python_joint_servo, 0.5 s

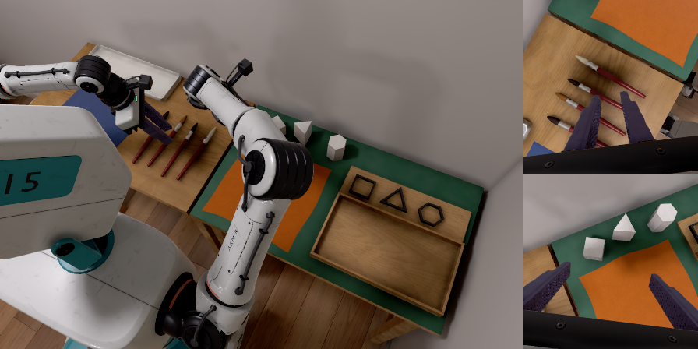R joints 137 11 -127 94 -68 73 -78, 520 -114 135, 34 -24 -91, -58 -81 0, 128. L joints 113 47 -91 116 107 -79 14, 419 112 125, 17 -26 -95, -84 -54 0, 32. Torso joints 198. Base. Camera 30 -412 959, 39 25 -88, 41 -91 -8
right.servo_j([2.396, 0.198, -2.220, 1.643, -1.189, 1.273, -1.365])
right.gripper.move(0.128)
left.servo_j([1.968, 0.816, -1.594, 2.031, 1.861, -1.382, 0.241])
left.gripper.move(0.032)
torso.move(0.198)
base.move(0.000, 0.000, 0.000)

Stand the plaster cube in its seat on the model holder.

right.servo_j([2.345, 0.179, -2.235, 1.563, -1.207, 1.264, -1.408])
right.gripper.move(0.099)
left.servo_j([1.968, 0.815, -1.594, 2.028, 1.862, -1.382, 0.239])
